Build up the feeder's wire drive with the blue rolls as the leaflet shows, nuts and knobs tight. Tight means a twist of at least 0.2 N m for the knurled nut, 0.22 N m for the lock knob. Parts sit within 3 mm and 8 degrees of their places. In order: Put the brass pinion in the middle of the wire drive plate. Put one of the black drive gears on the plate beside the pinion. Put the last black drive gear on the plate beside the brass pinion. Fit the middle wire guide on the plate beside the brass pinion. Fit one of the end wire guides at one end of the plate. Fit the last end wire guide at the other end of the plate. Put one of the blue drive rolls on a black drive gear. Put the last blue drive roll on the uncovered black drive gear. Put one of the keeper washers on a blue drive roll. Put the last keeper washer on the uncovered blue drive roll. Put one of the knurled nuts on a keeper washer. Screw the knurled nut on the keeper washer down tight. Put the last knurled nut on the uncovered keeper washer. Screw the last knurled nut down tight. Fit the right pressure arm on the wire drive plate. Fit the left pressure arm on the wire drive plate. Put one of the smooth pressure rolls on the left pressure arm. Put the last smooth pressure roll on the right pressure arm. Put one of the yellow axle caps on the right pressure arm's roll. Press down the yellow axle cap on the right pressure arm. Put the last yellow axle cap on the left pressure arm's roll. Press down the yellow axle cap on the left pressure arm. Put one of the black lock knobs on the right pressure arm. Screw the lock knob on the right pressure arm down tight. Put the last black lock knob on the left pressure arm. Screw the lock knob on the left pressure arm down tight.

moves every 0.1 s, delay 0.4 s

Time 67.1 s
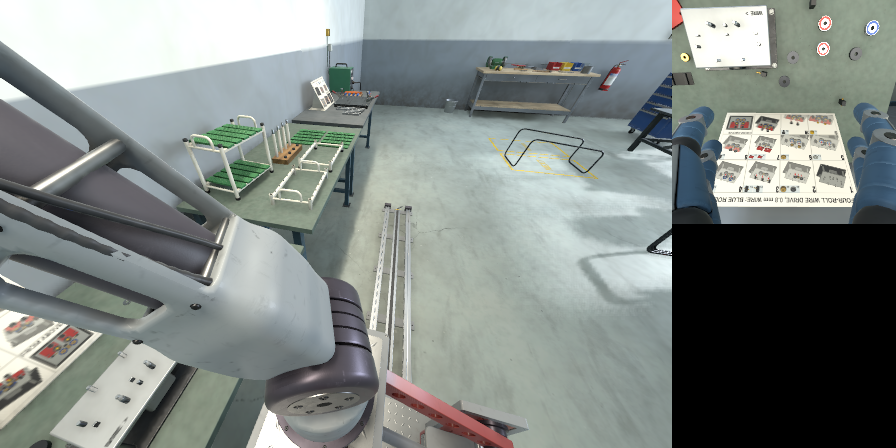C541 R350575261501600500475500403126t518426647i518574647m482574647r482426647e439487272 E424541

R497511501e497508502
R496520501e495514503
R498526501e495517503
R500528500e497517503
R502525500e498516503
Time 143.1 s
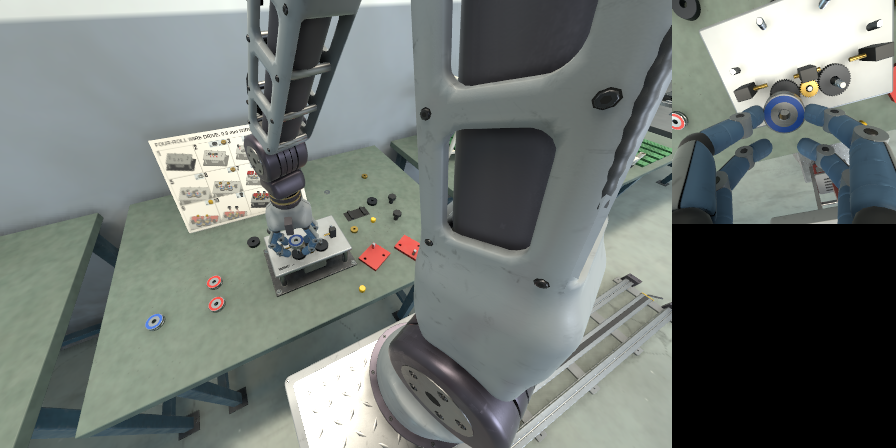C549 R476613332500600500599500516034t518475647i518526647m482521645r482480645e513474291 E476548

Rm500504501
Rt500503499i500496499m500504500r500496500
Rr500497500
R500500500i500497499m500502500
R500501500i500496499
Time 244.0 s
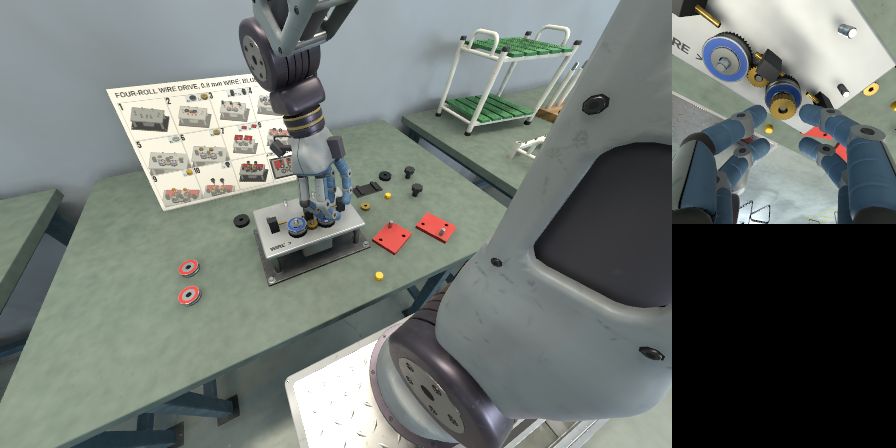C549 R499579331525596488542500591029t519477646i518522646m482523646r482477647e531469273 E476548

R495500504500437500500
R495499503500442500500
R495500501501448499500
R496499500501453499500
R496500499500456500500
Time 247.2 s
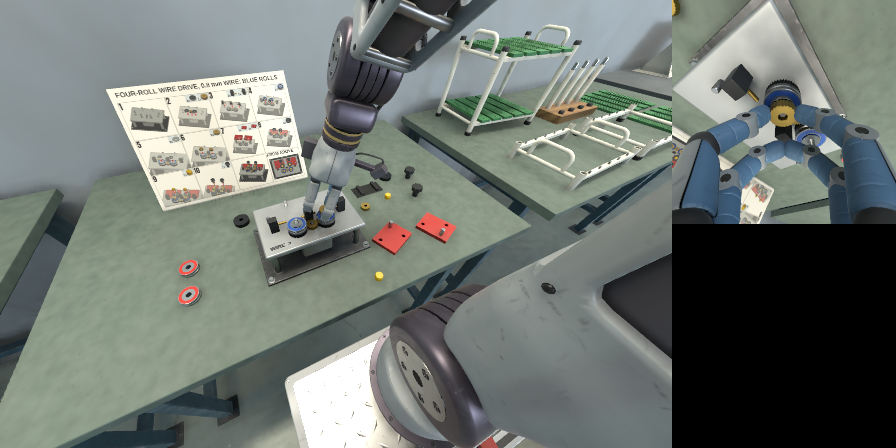C549 R491581333473596505483500401019t519482646i518517645m482505641r482495641e540469258 E476548

R502499503500541500500t500514495i500482493m500493497r500507497
R502500503500540501500t500512496i500484494m500495498r500505498
R503500502500540501500t500513495i500483493m500493497r500507497
R503500502500542501500t500512495m500494497r500506497
R504500502500544500500i500485494m500495498r500505498
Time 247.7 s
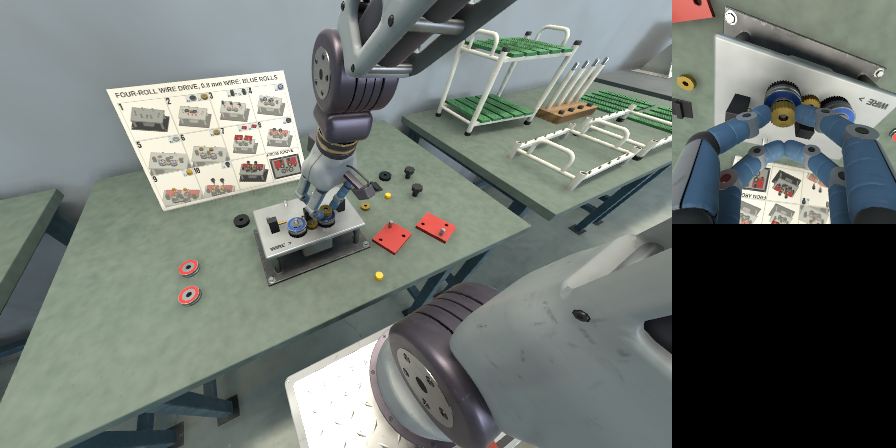C549 R492581335480596520429500430019t519482646i518517645m482506642r482494642e543469253 E476548

R504500501500545500500t500511496i500486495m500496499r500504499
R504500500500548500500
R505500499500553501500m500497498r500504498
R505500498499558501500t499510496i500487495m500497498r500503498
R505501497499561501500t499509497m500498499r500502499
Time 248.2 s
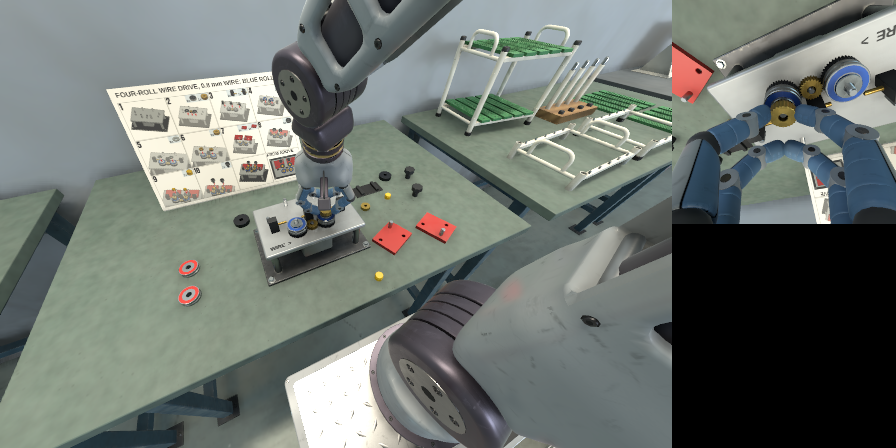C549 R495581336500596528400500501019t519482646i518517646m482506642r482494642e544469257 E476548

R504501496499562500500i500488495
R504500495500563500500t500510496i500487495m500497498r500503498
R503501495499563500500i500486495m500496498
R502501494499563500500
R500501494499563500500t500512495i500485494m500495498r500505498
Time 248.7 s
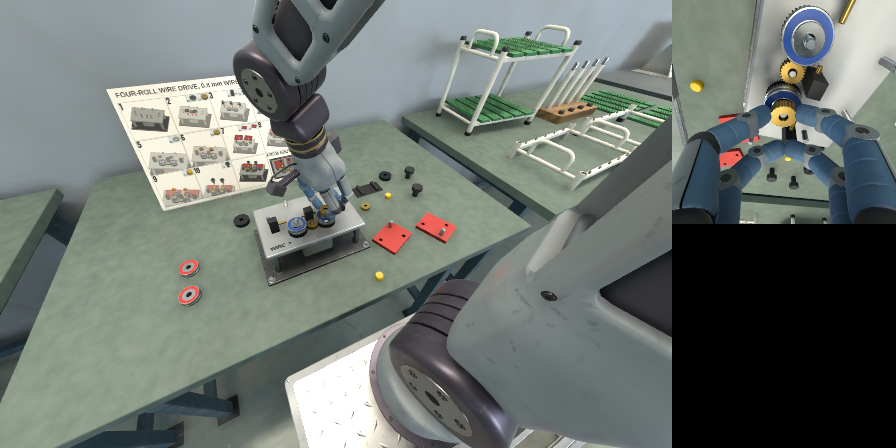C549 R498581335520596519432500573020t518482646i518518646m482507642r482494642e536468266 E476548

R499500494499563500500t500514494i500483493m500493496r500508496
R498500494499563500500t500515494i500481492m500491496r500509496
R497501495499563500500
R497500496499563500500t500516494i500481492m500491496r500509496
R496500497499564501500
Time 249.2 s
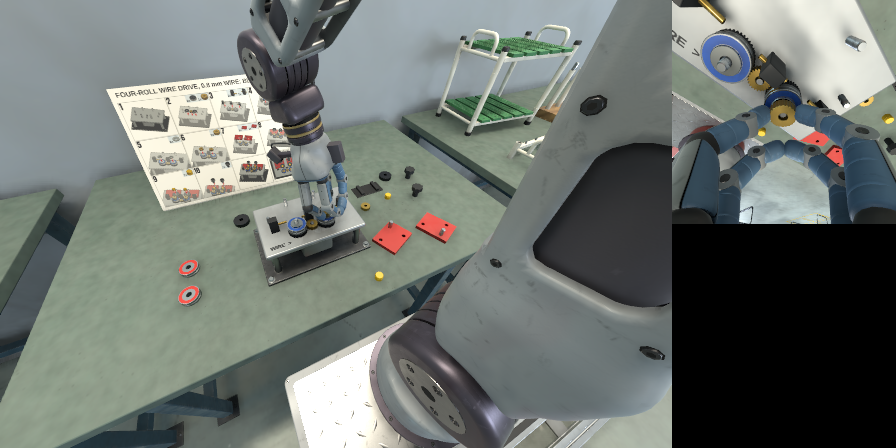C549 R498581332525596489542500591020t518481646i518517645m482506642r482494642e530469275 E476548

R495500498499564501500
R495500499499563501500t500515494i500483493m500492496r500508496
R495500501499563500500
R495500502500563500500
R496500503500556501500
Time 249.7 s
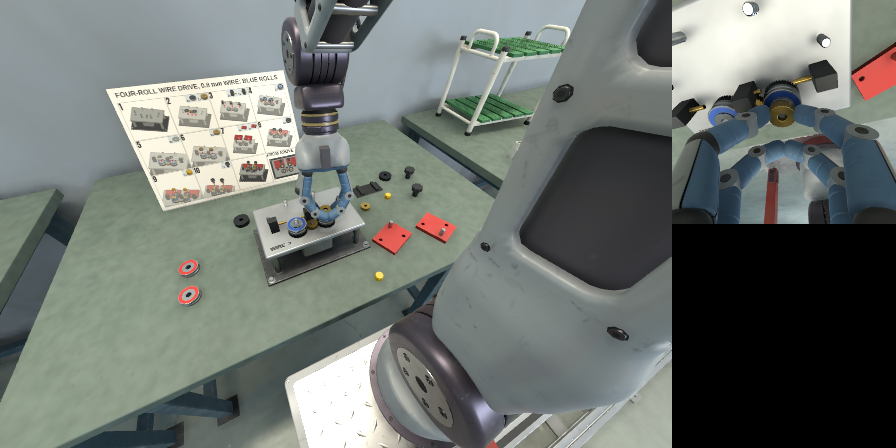C549 R496581329505596473599500517019t519481646i518516645m482506642r482494642e531469276 E476548

R497500502500545501500
R498500502499529501500i500484494m500493497r500507497
hold
R500500500500504500500
hold
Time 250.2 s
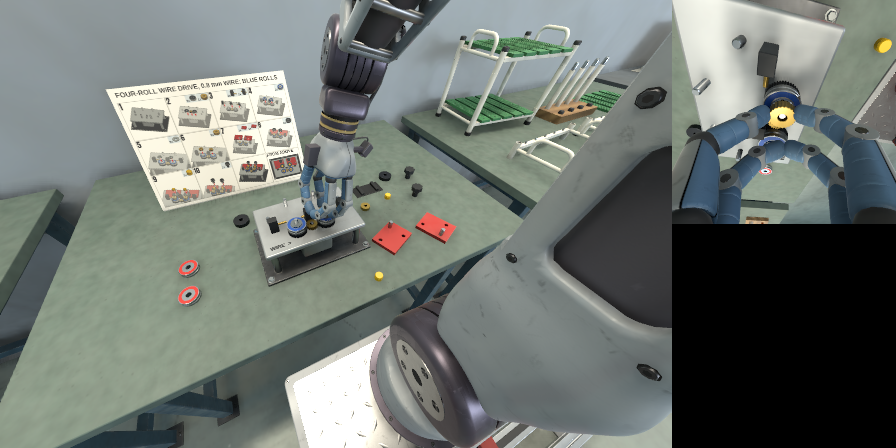C549 R492581331479596483561500421019t519481646i518516645m482506642r482494642e536468267 E476548

R500500499500500500500
Rt500510496i500489496m500495498r500505498
Rt500503499i500497499m500499499r500501499
Rt500499500i500501500m500501500r500499500
R499500500500499500500
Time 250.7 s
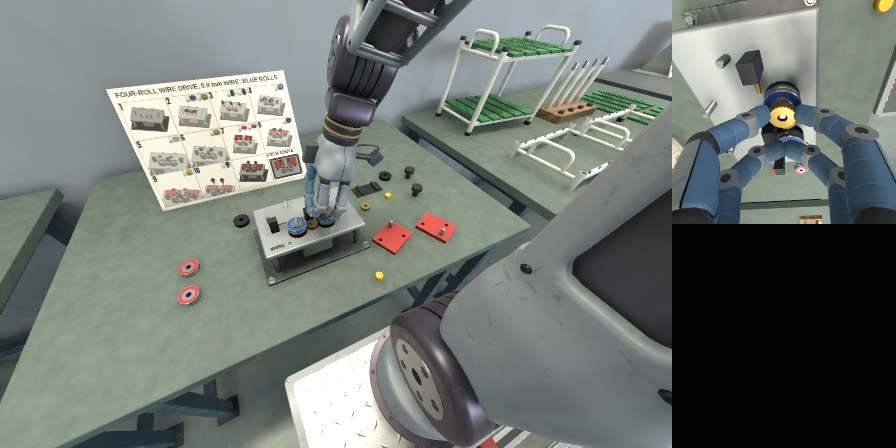C549 R492581332474596492531500405019t519481646i518517645m482506642r482494642e537468264 E476548

R500500500500498500500i500501500m500501500r500499500
R500499499500494500500t500500499i500501500m500501500r500499500
R501497499500487500500t500497500i500503500m500503500r500497500
R501495498500474500500
R502495497500461500500t500498500i500501500
R503497496500451500500t500499500i500501500m500508502r500492502
R505499497500446499500t500501500m500510503r500490503
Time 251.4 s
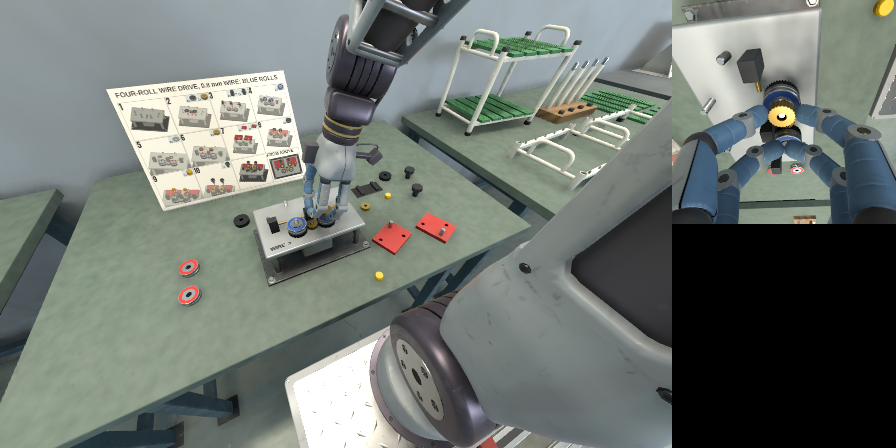C549 R492581331474596490536500407024t519478646i518519646m482508642r482492642e537468264 E476548

R505500498500444499500i500502501m500510503r500490503
R505500499500444499500m500507502
R505500499499444500500r500496502
R506500501499444500500m500502501
R506501502500443499500
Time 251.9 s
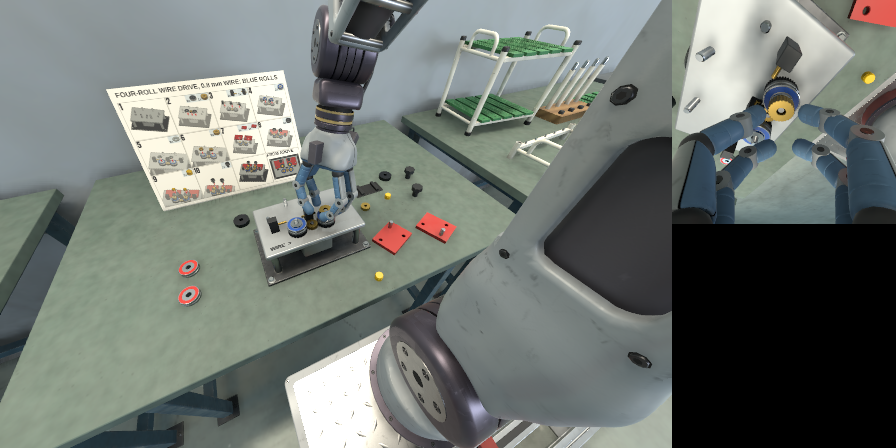C549 R494579329488596475590500457028t519477646i518521646m482517645r482483645e534468271 E476548

R504501503501443499500
R503500503500444500500
R503500504500444500500
R503500505500444500500
R501500506500443500500
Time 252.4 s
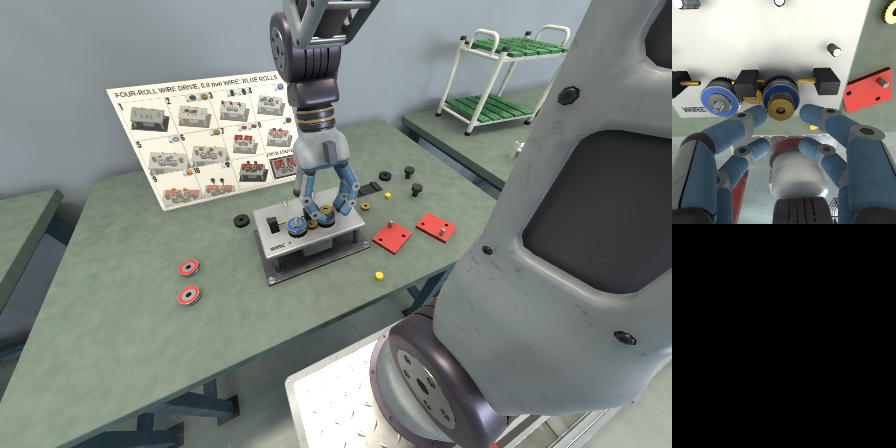C549 R497579330515596476586500551029t519477646i518523647m482523646r482477647e530469276 E476548

R500500506500444500500
R499500506501444500500
R498502505501444500500
R497503504501445499500
R497505503500453499500
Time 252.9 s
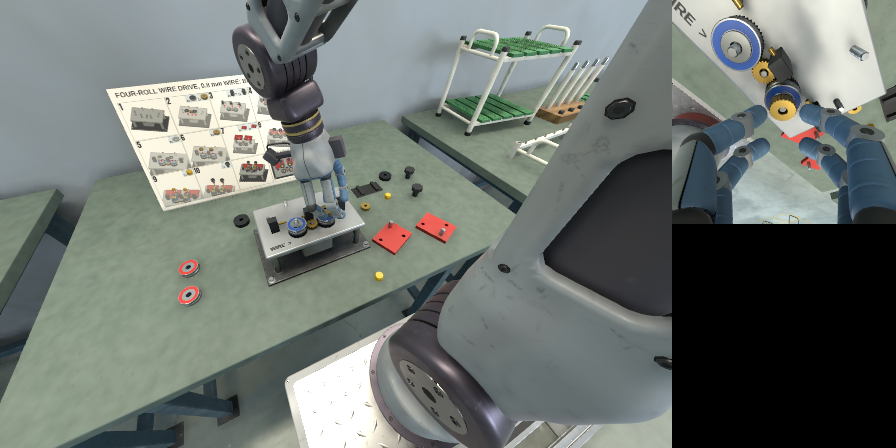C549 R499580332527596495515500599029t519477646i518523647m482523646r482477647e531468273 E476548

R497505502500465500500
R498504502500481500500
hold
R500500500500499500500
hold
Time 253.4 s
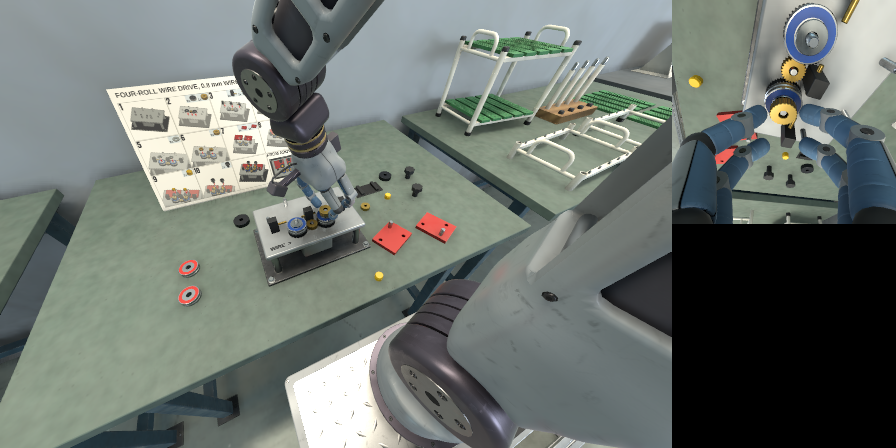C549 R498581336520596520430500571029t519477646i518523647m482523646r482477647e537468265 E476548

Rr500501500
Rt500503500i500496500m500497500r500505500
Rt500504500i500495500m500495500r500506500
Rt500504500i500495500
Rt499500500i500499500m500499500r500502499
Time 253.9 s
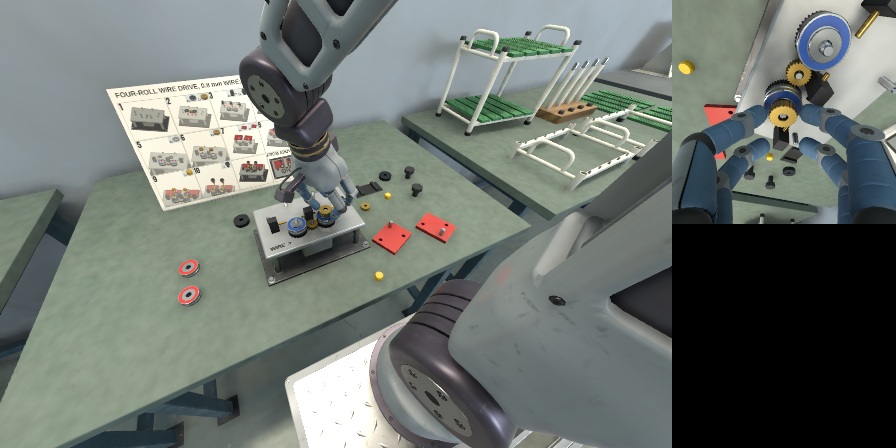C549 R497582336516596523419500558029t519477646i518523647m482523646r482477647e539468263 E476548

R500500500500501500500t500511496i500483493m500485494r500517493
R500500500500502500500t500521491i500470485m500472486r500529485
R501500500500507500500t500524488i500466481m500469483r500530482
R501500499500514500500t500522490i500470484m500482490r500518490
R502500498500526500500t500521491i500471486m500484492r500516492
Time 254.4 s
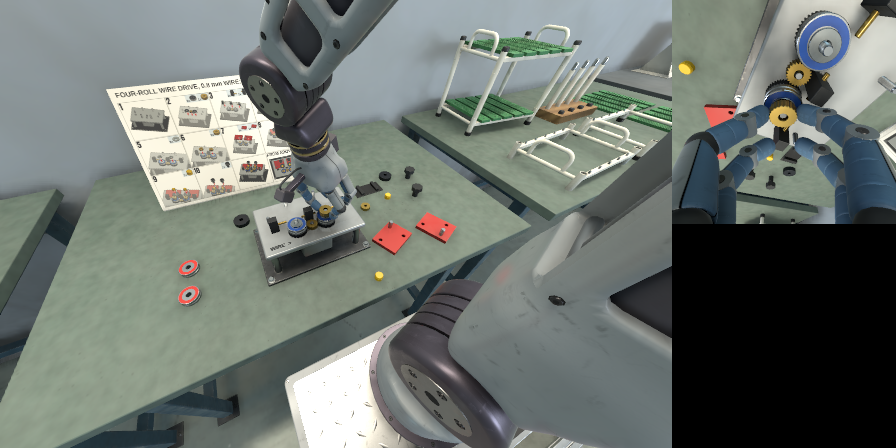C549 R497582336516596523419500558023t518480647i518519647m482518646r482483647e539468263 E476548

R502500497500538501500t500519493i500473488m500486494r500514494
R502500496500547501500t500517493i500474489m500487494r500512494
R502500496500550500500t500517494i500476490m500488495r500511495
R502500495499551500500t500515494i500478491m500491496r500508496
R501501495499551500500t500513495i500481492m500493497r500506497
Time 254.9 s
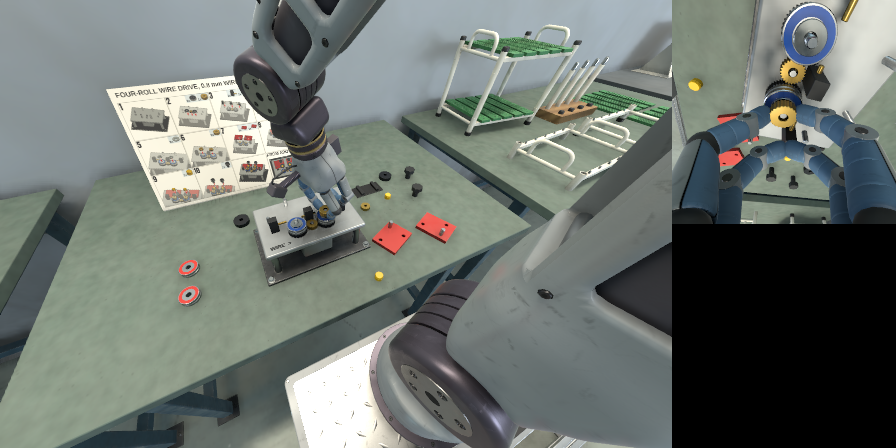C549 R498582335522596518437500577019t518482646i518517646m482507642r482496641e537468265 E476548

R500501495500551501500t500511496i500484494m500495498r500504498
R499501495500551500500t500510496i500485495m500497499r500502499
R499500495500551500500t501509497i499487496m500498500r500502500
R498501496499550500500i499488496m500499500r500501500
R498501497500546500500i499488496
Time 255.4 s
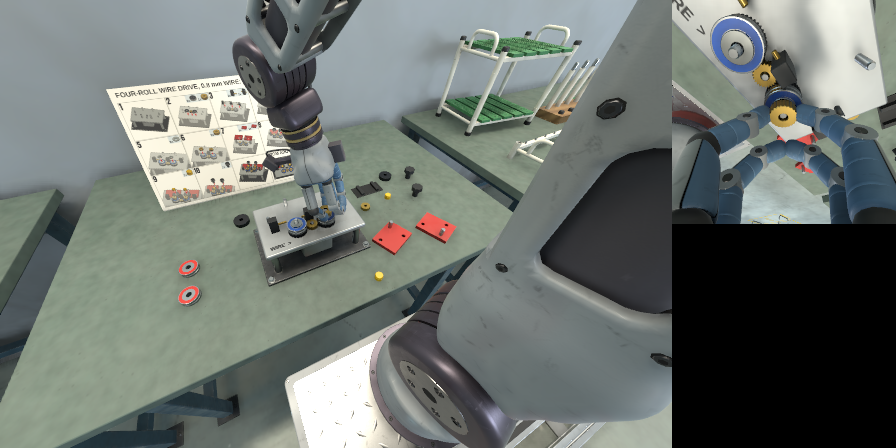C549 R499582332528596495518500598019t518482646i518517646m482507643r482495642e530469273 E476548

R498501497500540500500t500509497i499489496m500499499
R498500498500527500500t500508497i499490497m500500499r500499500
R500500499500513500500i499491497m500501500
R500501500i499491497
Rt500510496i499489496m500498499r500502499
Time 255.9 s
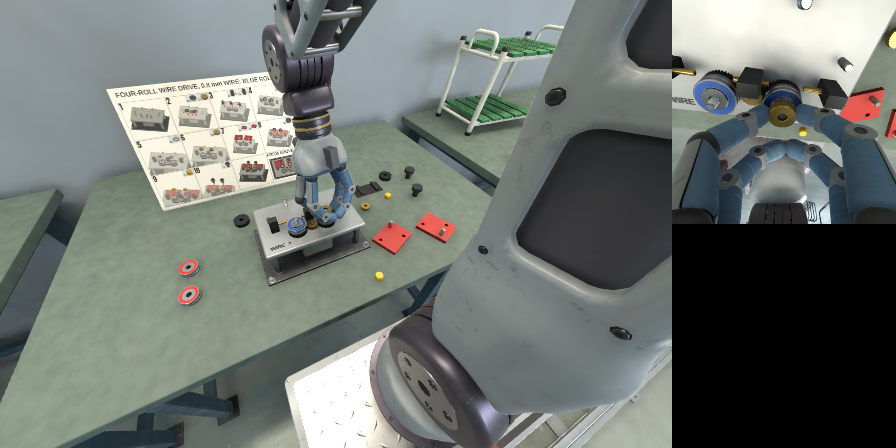C549 R497582330515596476585500552020t519481647i518517646m482508643r482494643e529469278 E476548

Rt500512496i499487495m500495498r500505498
R501500500500500500500t500516494i499480492m500489495r500511495
R500500500500503500500t500526488i499466482m500476487r500523486
R500500500500506500500t500534481i499457472m500468478r500532477
R499500500500510500500t500534480i499457471m500468477r500531476
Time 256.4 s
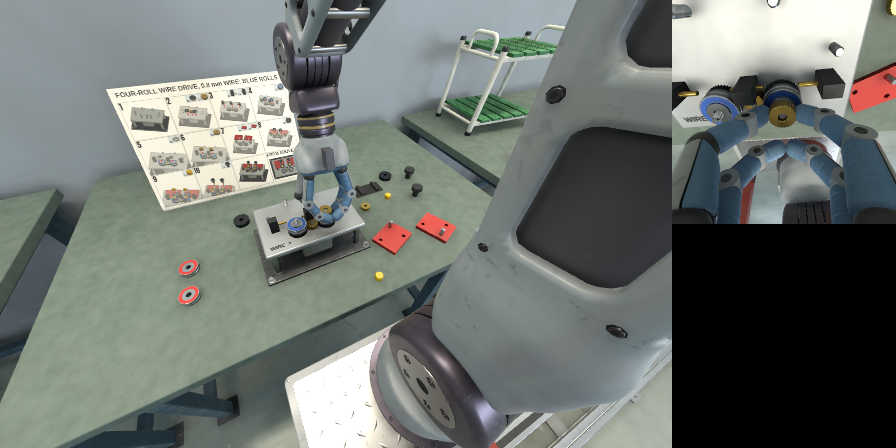C549 R496582329510596474593500536020t519481646i518517646m482508643r482494643e529469278 E476548

R499500500500514500500t500535480i499456471m500468477r500532476
R498500500500517500500
R499500500500519500500i499456471
R499500500500519500500
R499500500500519500500
R498500500500519500500
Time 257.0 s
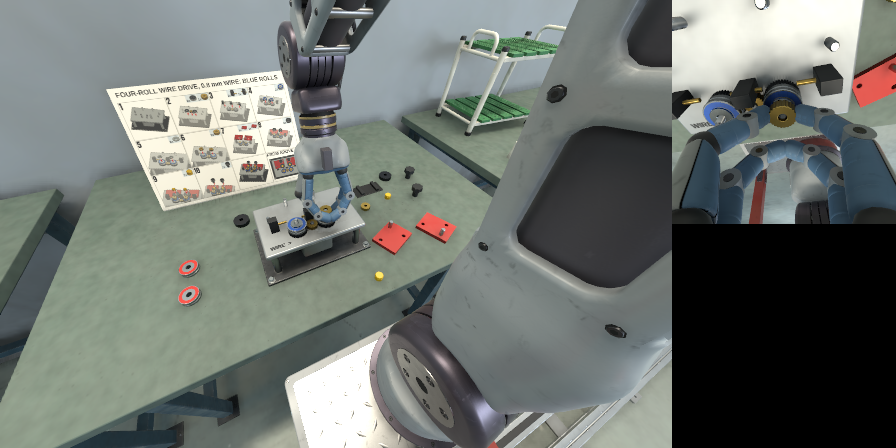C549 R496582329507596473597500524018t518482646i518516646m482506642r482496642e530469278 E476548

R498500500500520500500
R499500501500520500500
R499500501500520500500
R499500501500519500500
R499500500500519500500
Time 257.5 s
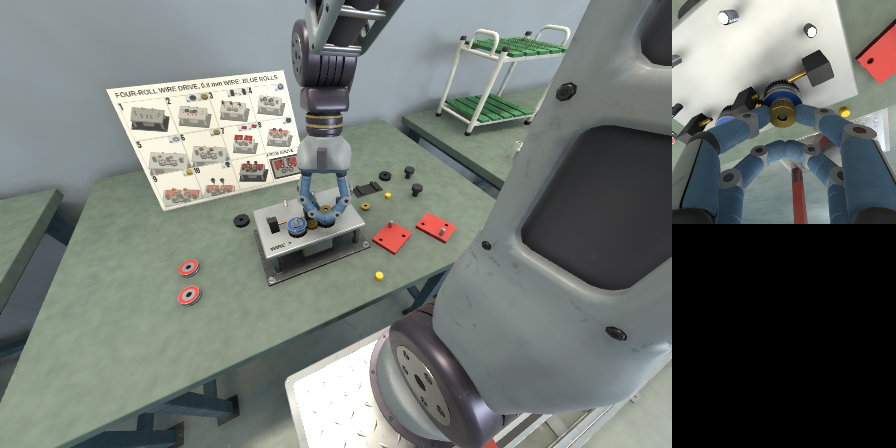C549 R495582329498596472600500493018t518482646i518516646m482506642r482496642e531469276 E476548

R499500501500517500500
R499500501500514500500
R500500500500510500500
R500500500501507500500i499456471
Ri499456471
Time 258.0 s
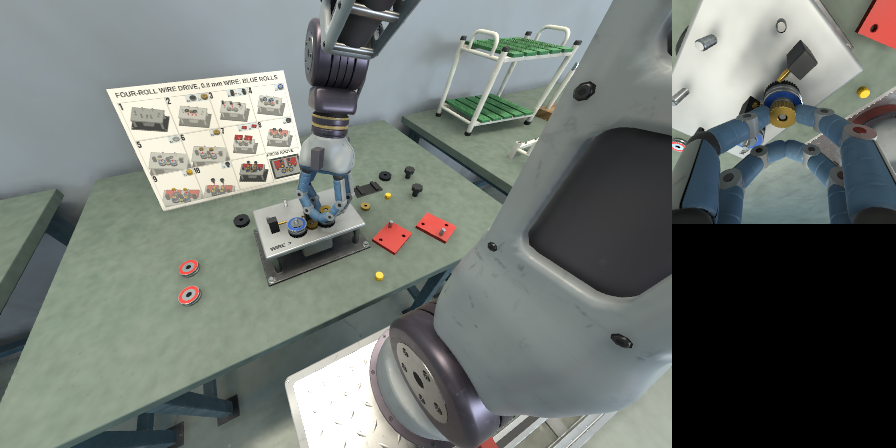C549 R494582329490596473593500464018t518482646i518516646m482506642r482496642e532469274 E476548

R500500499500502500500i499456471
Ri498456471
Ri498456471
Ri498456471
R500500499i498456471
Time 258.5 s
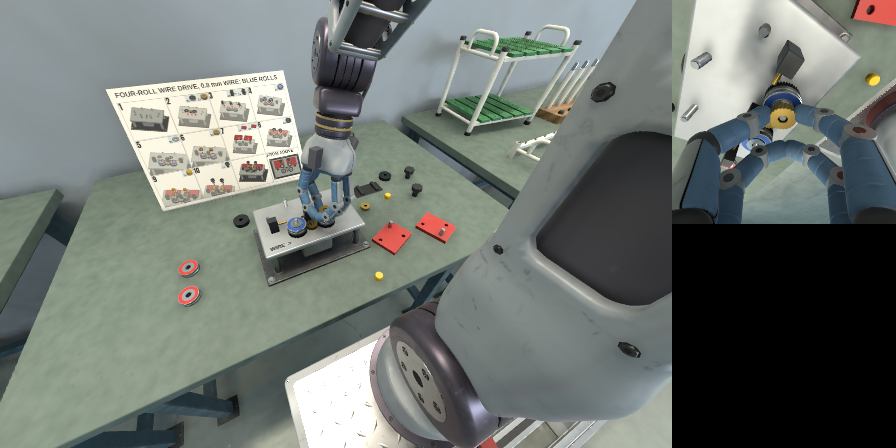C549 R493582330485596477585500447017t518482646i518516646m482506642r482496642e533468273 E476548

R500500500500501500500i498456471
R500500500500503500500i498456471
R500500500500505500500i498456471
R499500500500506500500i498456471
R499500500500507500500i498456471
Ri498456471
Ri498456471
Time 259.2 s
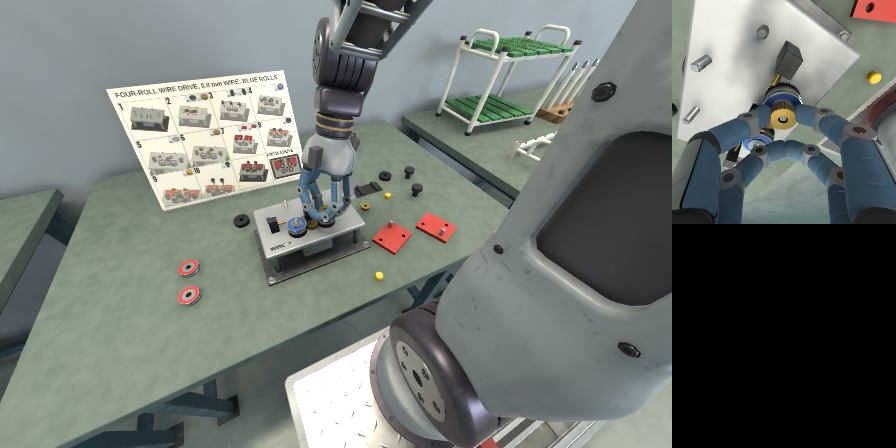C549 R493582330484596477583500444017t518483646i518516646m482506642r482496642e533468273 E476548

Ri498456471
R499500499500501500500i498456471
Ri498456471
Ri498456471
Rt501525488i498467482m500476485r500524485
Rt500508498i499489497m500492497r500508497
Rt500499500i500500501m500500501r500500501
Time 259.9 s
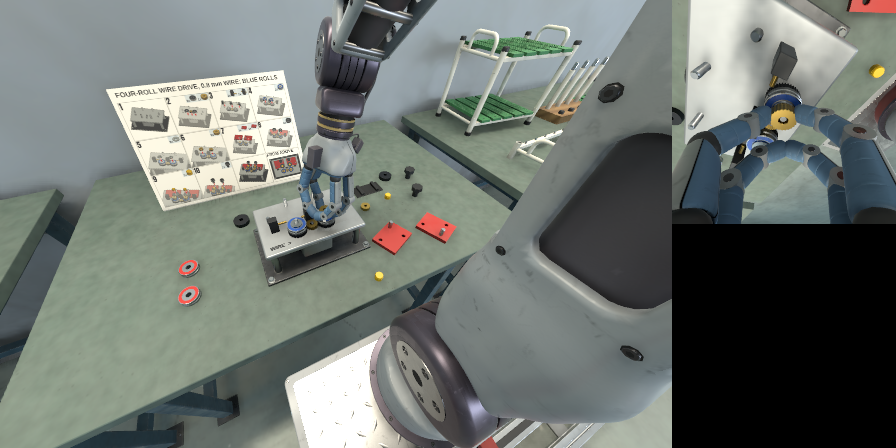C549 R493582330483596478579500438017t518483646i518516646m482506642r482496642e534468272 E476548

Ri500501500m500501500r500500499
Rt500500499r500500499
Rt500500499i500500499m500500499r500500499
R500500500t500498499i500502499m500502499r500498499
Rt500495500i500504499m500509501r500491501
R500500500500499500500t500495501i500505500m500511503r500487503
Rt500497501i500502501m500511503r500487504
R500500500500498500500t500500501r500491503
R501498500500495500500t500502500m500504501
R501497499500488500500
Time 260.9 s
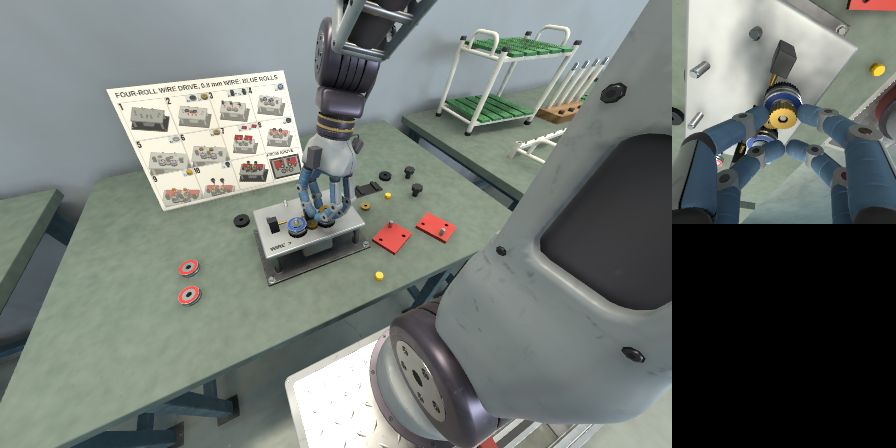C549 R493582330483596478578500438026t518478646i518521646m482511643r482492642e534468272 E476548

R502495498500474500500m500502501r500498500
R504495498500462500500r500499500
R505496499500455500500
R505498499499453499500
R504499500500453499500
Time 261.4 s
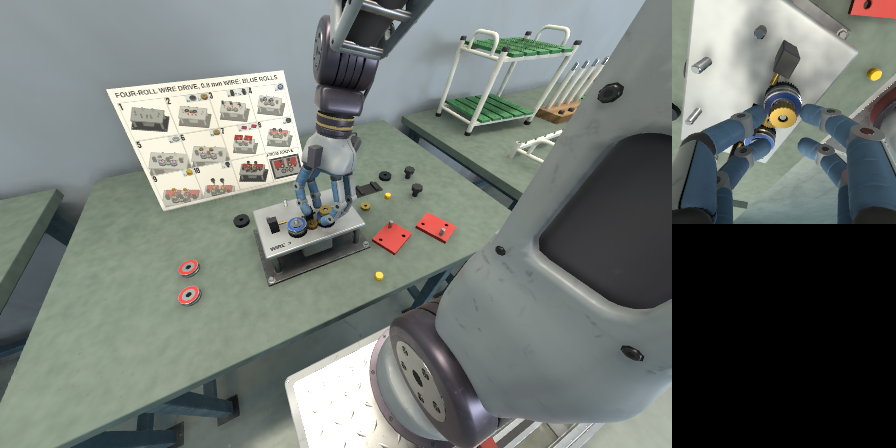C549 R493581330485596477583500444030t518477647i518523647m482522646r482478646e533468272 E476548

R504500501500453500500
R504502502500453500500
R504504502500454499500
R503505502500459499500
R502506502500467500500
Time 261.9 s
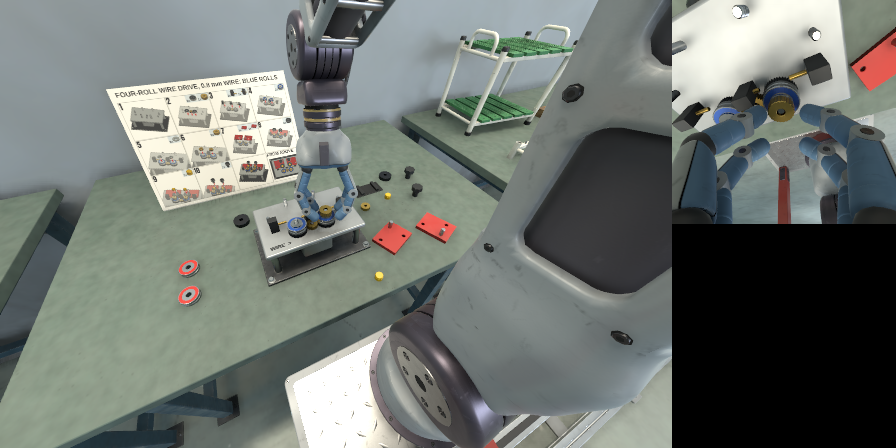C549 R496580329502596472600500507029t518477647i518523647m482523647r482477646e531469276 E476548

R501504502500481500500
hold
R500500500500499500500
hold
hold
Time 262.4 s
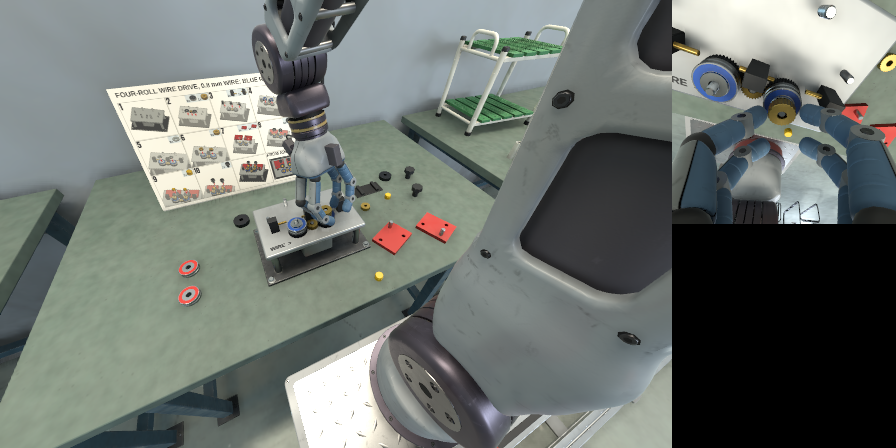C549 R498582331522596482563500577029t518477647i518523647m482523647r482477646e529469277 E476548

Rt500504500i500496500m500496500r500503500
Rt500505500i500495500m500495500r500505500
Rt500505500i500495500m500495500
Rt500499500i500495500m500495500r500505500
Ri500499500m500495500r500505500
Rm500495500r500505500
Rm500495500r500505500
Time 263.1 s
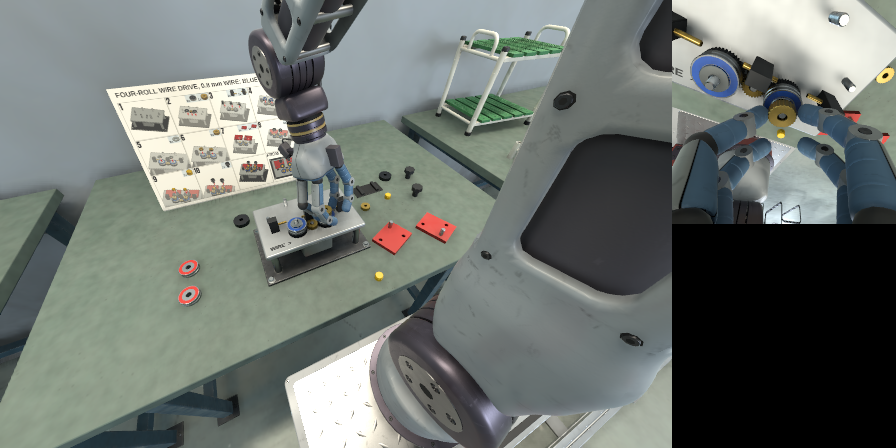C549 R498582331523596484558500581025t518479647i518520647m482520647r482480646e529469277 E476548

Rm500495500r500505500
Rm500495500r500505500
Rm500495500r500505500
Rm500495500r500505500
Rm500495500r500505500
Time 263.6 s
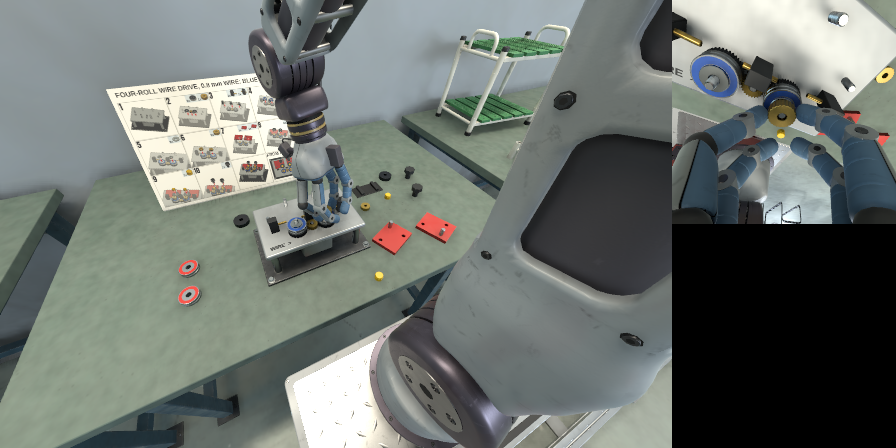C549 R498582331523596484558500581025t518478647i518519647m482513647r482487647e529469277 E476548

Rt500514495i500479492m500482490r500518491
Rt500527488i500463480m500467477r500533477
Rt500534482i500454469m500459465r500541465
hold
Rt500533482i500455469m500459467r500541467
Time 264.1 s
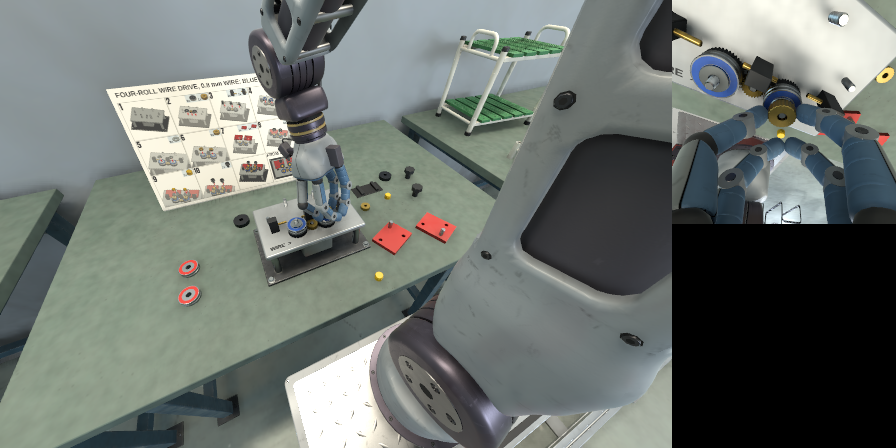C549 R498582331523596484558500581025t518478647i518519647m482507647r482493647e529469277 E476548

Rr500540467
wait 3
R500499500500502500500
R500499500500506500500
R500500499500511500500
R500500499500514500500
R499499499500516500500
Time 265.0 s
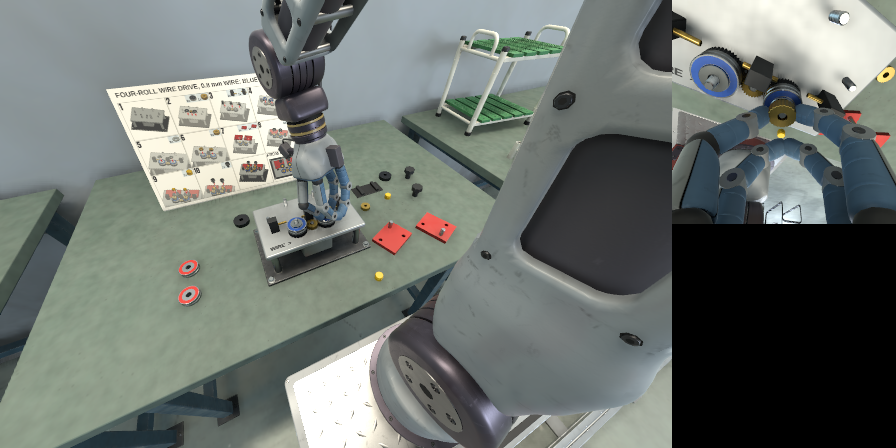C549 R498582331523596483559500581018t518482646i518516646m482504645r482495645e529469277 E476548

R499499499500516500500
R500499499500513501500
R500499499500510500500
hold
hold
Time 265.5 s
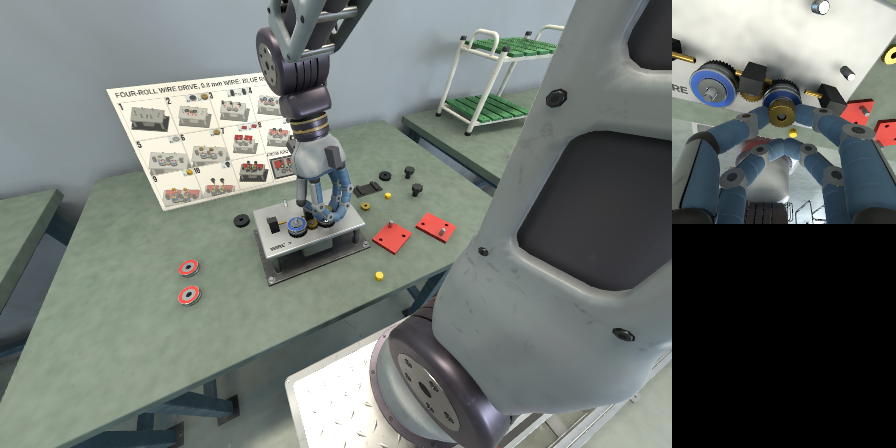C549 R498582330520596480572500569018t517481646i518516646m482504645r482495645e529469277 E476548

hold
R500500500500503500500
R500499500500505501500
R500499500500509501500
R500499500501512500500
R499499500500513500500
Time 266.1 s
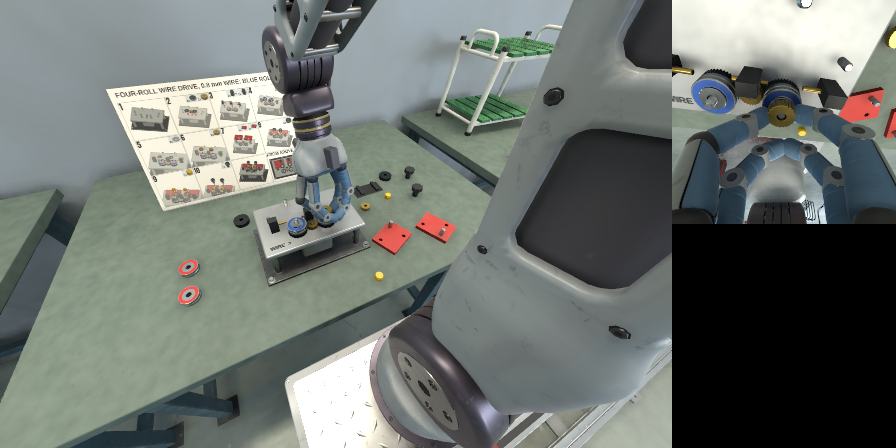C549 R498582330517596477581500559018t517481646i518515646m482504645r482495645e529469278 E476548

R499499499500512500500t502533481i499457471
R499499500500509500500
R500499500
Ri499457471
Ri499457471
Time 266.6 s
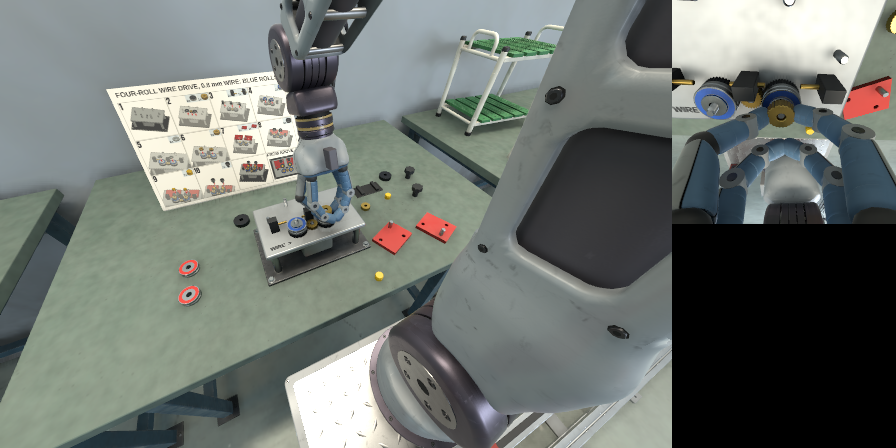C549 R497582330513596475589500546018t517481646i518515646m482504645r482495645e529469278 E476548

Ri499457471
Ri498457471
R500499500500502500500i498457471
R500499500500505500500i498457471
R500499500500508500500i498457471
R500499500501510500500i498457471
R499499500501509500500i498457471
